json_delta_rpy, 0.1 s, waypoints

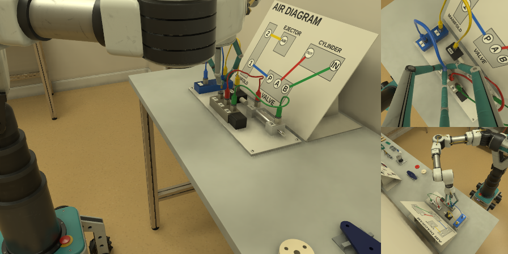R 614 -105 98, 23 28 -93, 39 -91 -17, 7, tips 0 -10 197, 9 5 198, -8 5 197. Base. Camera 162 -897 494, 35 78 -52, 91 -41 0

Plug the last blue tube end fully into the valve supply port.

{"arm": {"position": {"x": -0.3, "y": 0.1, "z": -1.2}, "rotation": {"roll": 0.1, "pitch": 0.0, "yaw": -0.1}, "grip": 0.12, "thumb": {"thumb_x": 0.0, "thumb_y": 20.6, "thumb_z": -8.7}, "index": {"index_x": -27.1, "index_y": -18.8, "index_z": -15.0}, "middle": {"middle_x": 24.6, "middle_y": -14.1, "middle_z": -11.9}}, "base": {"forward": -0.1, "left": -0.1, "turn_left": 0.0}}
